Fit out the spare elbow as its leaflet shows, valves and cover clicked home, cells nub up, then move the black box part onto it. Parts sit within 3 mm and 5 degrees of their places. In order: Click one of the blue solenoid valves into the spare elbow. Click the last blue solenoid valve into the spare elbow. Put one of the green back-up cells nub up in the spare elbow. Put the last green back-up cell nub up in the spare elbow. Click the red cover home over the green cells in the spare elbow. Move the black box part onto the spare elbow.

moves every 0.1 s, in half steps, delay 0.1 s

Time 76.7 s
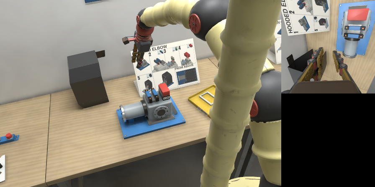C540 R487650500478593531529537412028e542554387

B533543501
B535545500
B537547500
B538549500
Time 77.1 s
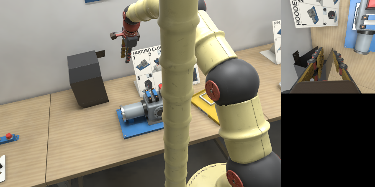C540 R474650512478592531529537412028e526554401

B538550501
B538550501
B537548501
B535546500
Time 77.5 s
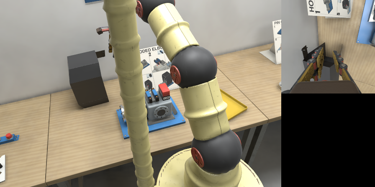C540 R455650529478592531530537412028e508554418

B533543500
B531540500
B528536500
B524531500
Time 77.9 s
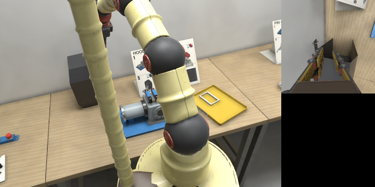C540 R436650546478592531530537412028e492553432

B520526500
B515520500
B510514500
B505507501
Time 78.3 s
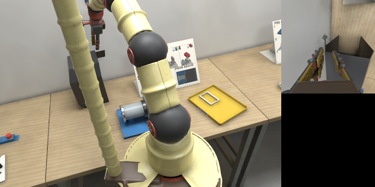C540 R427650555478593531530537412028e482553442

hold
hold
hold
hold
